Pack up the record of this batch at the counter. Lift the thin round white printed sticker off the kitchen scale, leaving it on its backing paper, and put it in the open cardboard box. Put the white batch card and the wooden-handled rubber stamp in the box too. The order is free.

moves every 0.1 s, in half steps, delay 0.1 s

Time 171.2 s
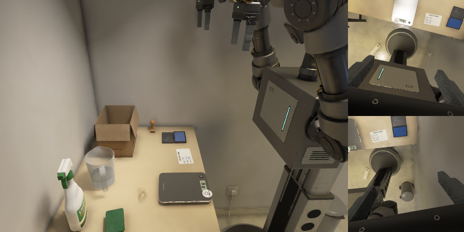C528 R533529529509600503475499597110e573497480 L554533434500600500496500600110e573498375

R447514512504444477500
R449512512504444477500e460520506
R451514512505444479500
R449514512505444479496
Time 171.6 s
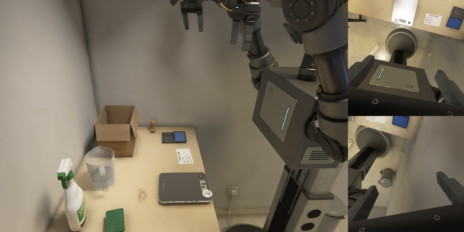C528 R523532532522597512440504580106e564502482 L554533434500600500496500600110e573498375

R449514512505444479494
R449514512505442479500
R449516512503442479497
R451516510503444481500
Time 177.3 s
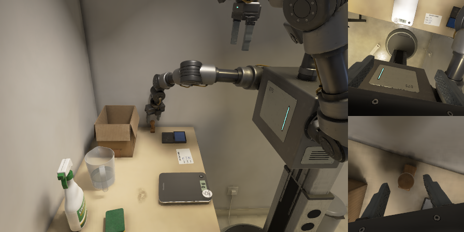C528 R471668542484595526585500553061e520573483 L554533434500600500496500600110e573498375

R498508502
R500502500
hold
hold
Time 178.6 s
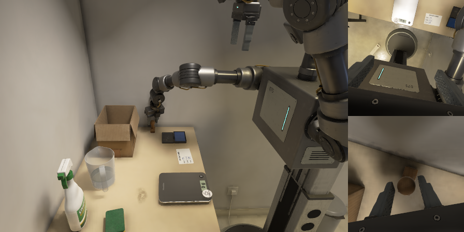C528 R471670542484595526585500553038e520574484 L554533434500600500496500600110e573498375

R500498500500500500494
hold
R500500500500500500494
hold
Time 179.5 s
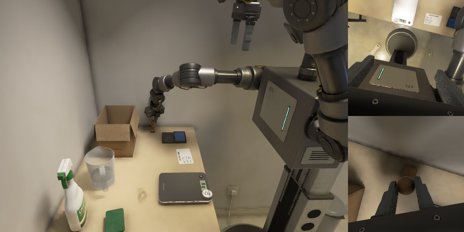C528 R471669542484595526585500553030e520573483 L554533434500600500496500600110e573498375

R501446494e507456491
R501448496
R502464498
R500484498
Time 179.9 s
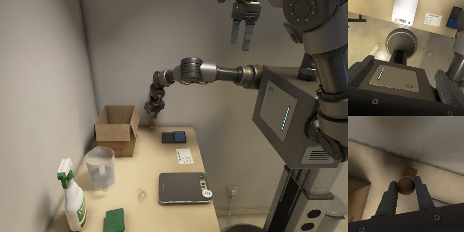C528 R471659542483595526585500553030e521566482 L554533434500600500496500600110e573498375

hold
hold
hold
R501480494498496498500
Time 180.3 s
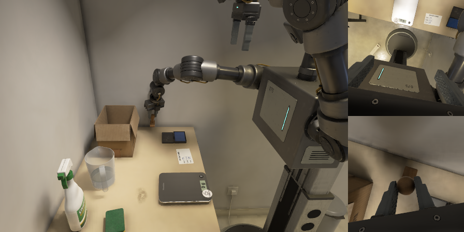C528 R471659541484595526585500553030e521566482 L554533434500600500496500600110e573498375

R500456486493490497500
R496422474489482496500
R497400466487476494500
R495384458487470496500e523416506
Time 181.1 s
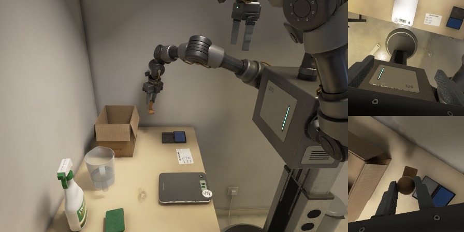C528 R468625528480598509563506577025e529541482 L554533434500600500496500600110e573498375

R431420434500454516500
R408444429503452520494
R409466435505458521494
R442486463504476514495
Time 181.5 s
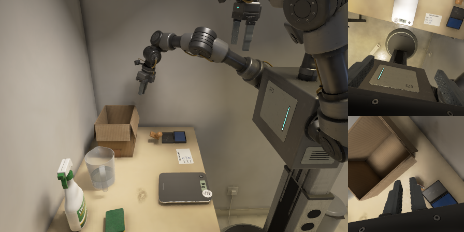C528 R453610515468595502535510593012e529539484 L554533434500600500496500600110e573498375

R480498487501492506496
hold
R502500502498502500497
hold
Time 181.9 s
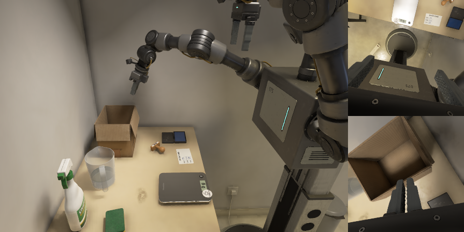C528 R449609512464593501528510595000e529540484 L554533434500600500496500600110e573498375

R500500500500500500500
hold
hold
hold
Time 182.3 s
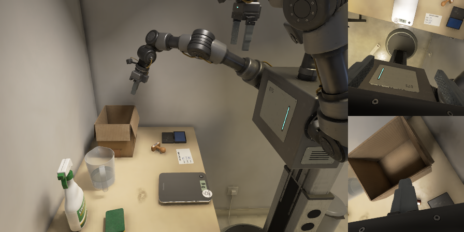C528 R449609512464593501529510595000e529540484 L554533434500600500496500600110e573498375

R486498488503494506523
R468500475506488511540
R442500452509480519540
R421500437512474524540
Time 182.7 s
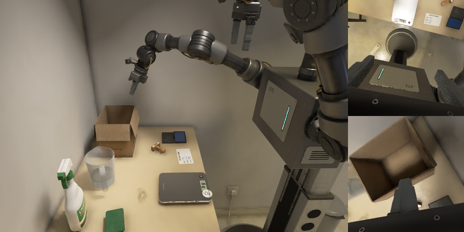C528 R445609509459591501523509597009e528542481 L554533434500600500496500600110e573498375

R410500427515468528540
R412500431513470530531
R431498444510476525500
R453498461507482517500
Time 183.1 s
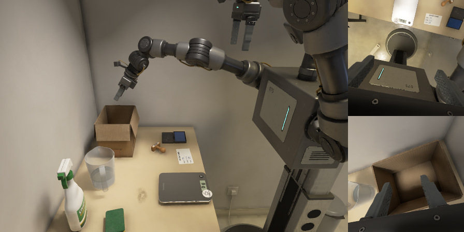C528 R428609495443582499502503600062e526550478 L554533434500600500496500600110e573498375

R477496479504490510500
R491498493
hold
hold
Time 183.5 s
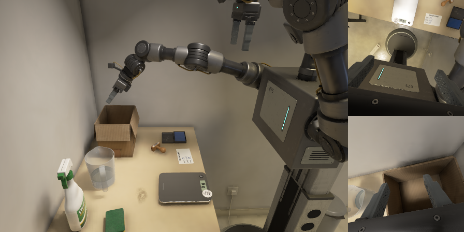C528 R423609492439579497496500600062e526552478 L554533434500600500496500600110e573498375

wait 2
Re497512496
Re495526493
R500500500e493536493
Re493536493
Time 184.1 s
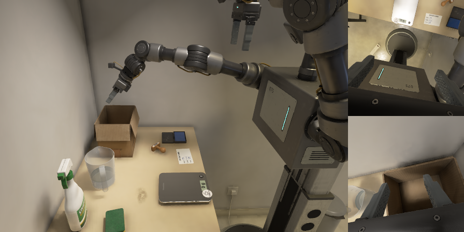C528 R423609492439579497496500600062e525556477 L554533434500600500496500600110e573498375

Re493534495
Re491540497
Re490552498
Re491548497
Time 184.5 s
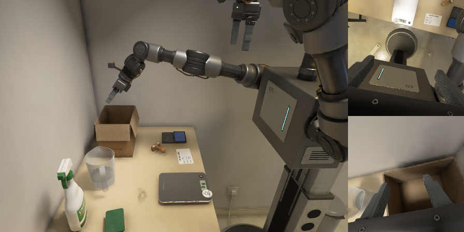C528 R423608492438579497496500600062e523562477 L554533434500600500496500600110e573497375

Re496536501
Re498528502
Re498530502
Re498530500
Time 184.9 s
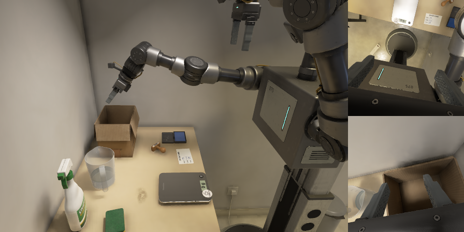C528 R423609492439579497496500600062e522568477 L554533434500600500496500600110e573498375

Re496530501
Re498532502
R500502500e499540504
Re497536505
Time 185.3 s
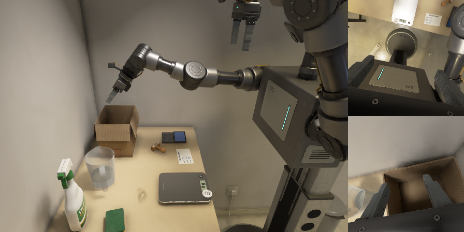C528 R423609492439579497496500600062e521575477 L554533434500600500496500600110e573498375

Re499538506
Re499540508
Re498546510
Re498542512
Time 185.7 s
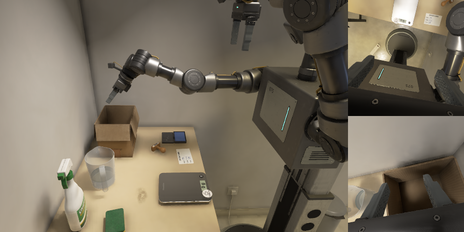C528 R423609492439579497496500600062e521582479 L554533434500600500496500600110e573498375

Re498546514
Re499546520
Re500548524
hold
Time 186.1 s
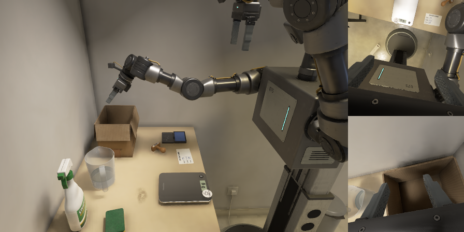C528 R423609492439579497496500600062e520591483 L554533434500600500496500600110e573498375

Re501522508
hold
hold
hold
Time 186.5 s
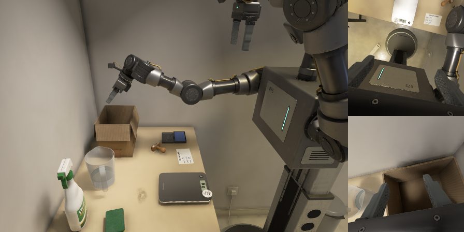C528 R423609492439579497496500600062e520594484 L554533434500600500496500600110e573498375

R495506507497492505500
R488514516494484511500
R491524534489474522500
R501528546487468530500
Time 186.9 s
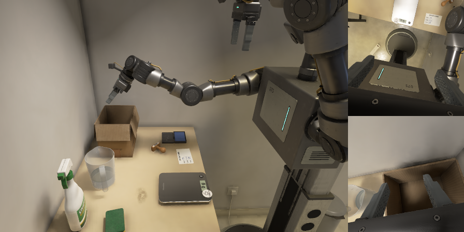C528 R422610493435576490489503599062e521600485 L554533434500600500496500600110e573498375

R536530551489472534500
R572526545495480533500
R604522530503490530500
R618516518506498525500
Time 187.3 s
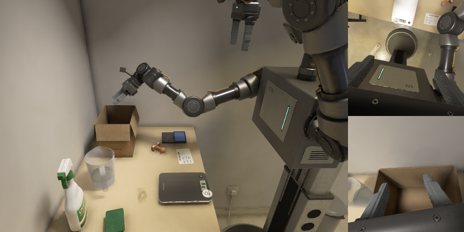C528 R431616503424559474471504596062e529621481 L554533435500600500496500600110e573498375

R624514503505506519500
R625516497505510517500
R624522491502514514500
R619528487498514510500
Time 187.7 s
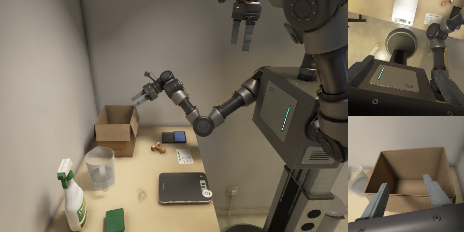C528 R455619505415548481476496597062e546645480 L554533434500600500496500600110e573498375

R619538481493516507500e610604542
R612546476490516504500e619596550
R597554473488516498500
R581556473487516496500
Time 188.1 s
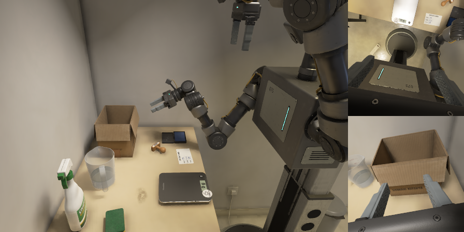C528 R478627502411544489487499599062e569664490 L554533434500600500496500600110e573498375

R559552475487514494500
R543548475489512492500
R529542475490510489500
R523540476492510489500
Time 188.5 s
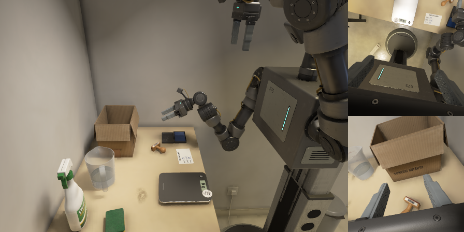C528 R489637498412548495498507600062e585671507 L554533434500600500496500600110e573498375

R516538475492510489500
R514542474494510485500
R511550470495512481500
R509560464496516474500
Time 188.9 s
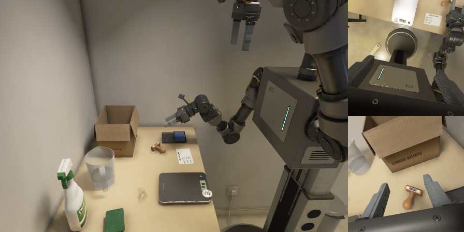C528 R493645494417555499506510599062e586669522 L554533434500600500496500600110e573498375

R502570461501522467500
R497578458506526461500
R494576464509524464500
R496568472508518472500
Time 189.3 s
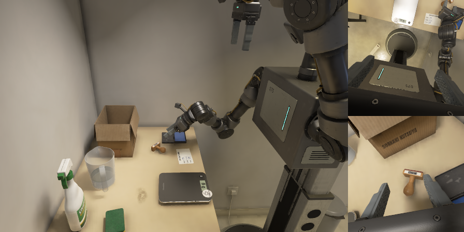C528 R493659487431572513524505597062e574665522 L554533434500600500496500600110e573498375

R498552486503510483500
R499536496
R500520502500500498500
hold
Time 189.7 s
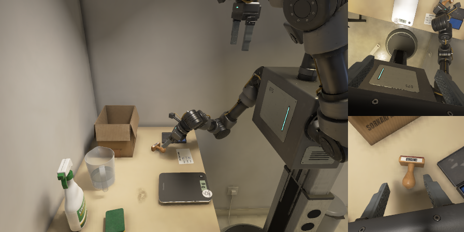C528 R492668484440578519530500595062e573664521 L554533434500600500496500600110e573498375

hold
hold
hold
hold
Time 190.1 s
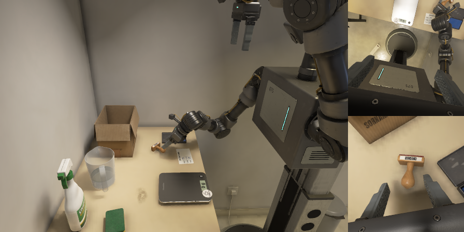C528 R492669484440578519530500595062e573664521 L554533434500600500496500600110e573498375

R494512501
R488528504
R483542507
R481546509
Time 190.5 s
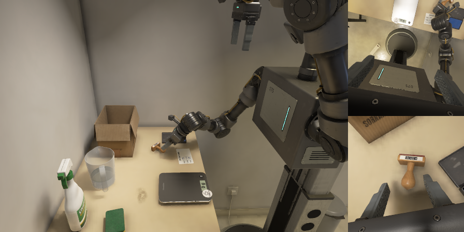C528 R491672485440578519530500595062e572663524 L554533434500600500496500600110e573498375

R485542506
R490532504
R496518501
R498508500
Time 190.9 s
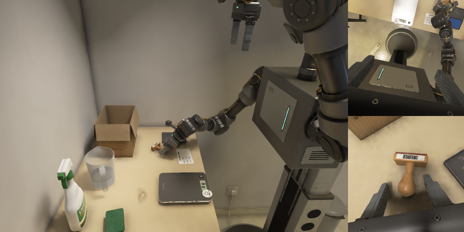C528 R488680486440578519530500595062e572662528 L554533434500600500496500600110e573498375

hold
hold
R500500500500502500492
hold
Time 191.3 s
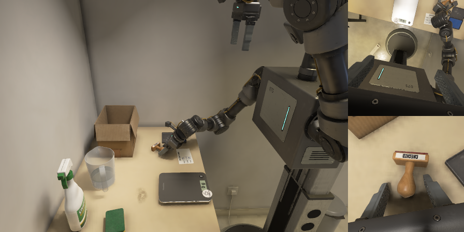C528 R488681486440578519530500595062e572662528 L554533434500600500496500600110e573498375

R500500500500500500500
R500500500500500500492
hold
R500498500500500500492
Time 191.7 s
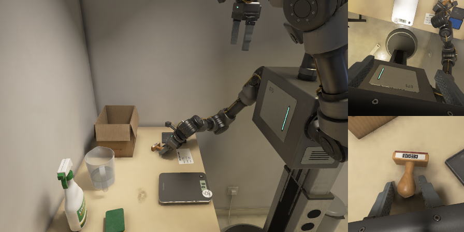C528 R488681486440578519531500595046e571661528 L554533434500600500496500600110e573498375

hold
R500500498500500500492
hold
R500500500500500500492
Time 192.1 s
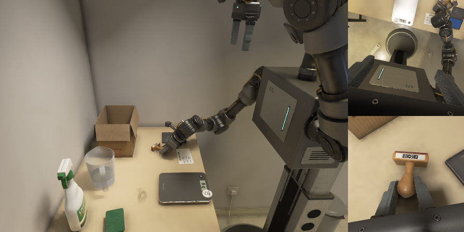C528 R488681486440578519531500595031e571661528 L554533434500600500496500600110e573498375

hold
R500500500500500500492
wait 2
R500496500
R498482502
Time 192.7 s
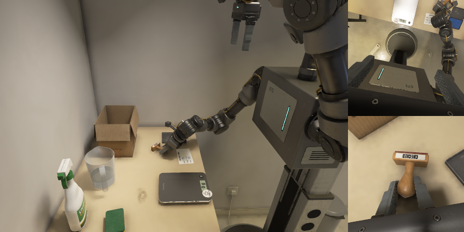C528 R488680486440578519531500595030e571662528 L554533434500600500496500600110e573498375

R498466502
R496454503
R498450500
R496456503
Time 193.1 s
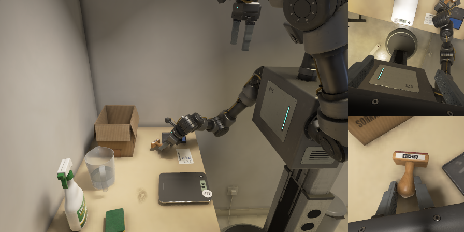C528 R487672487440578519530500595030e571663523 L554533434500600500496500600110e573498375

R498468500
R498482502
hold
hold
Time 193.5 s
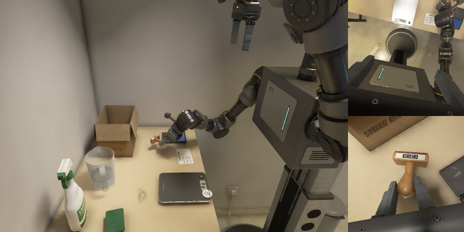C528 R487668487440578519531500595030e570663520 L554533434500600500496500600110e573498375

hold
R494478499501498504500e495500491
R488454498502498510500
R480418499501496518500
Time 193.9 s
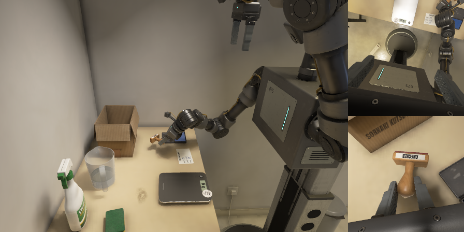C528 R486664487438576519530501595030e569663519 L554533434500600500496500600110e573498375

R472392500504494524500
R464372500504494528500
R457372499506496527500
R443384497508498523500
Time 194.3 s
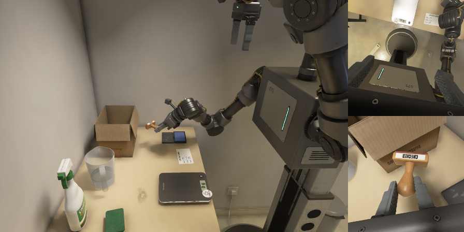C528 R479641487425564518526503596030e559656520 L554533434500600500496500600110e573498375

R424400496508500515500
R402426495508500499500
R386452498506500485500
R381472500502496471500
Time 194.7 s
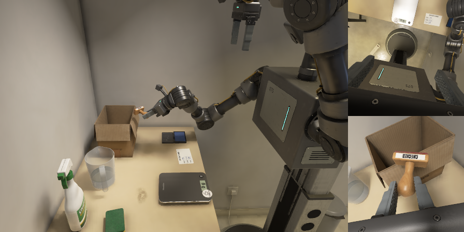C528 R461626486424562522526498597030e543644513 L554533434500600500496500600110e573498375

R382480506500490464500
R388484511495480456500
R402484517491474455500
R422488520489470457500
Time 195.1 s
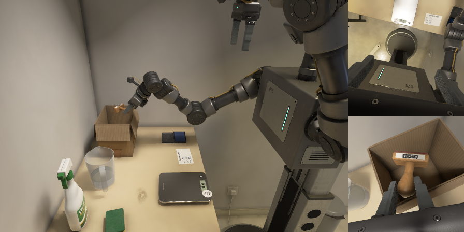C528 R438622488443581512514495599030e528623499 L554533434500600500496500600110e573498375

R444496519488468463500
R468524513489476471500
R485554508493486479500
R497582505498494484500
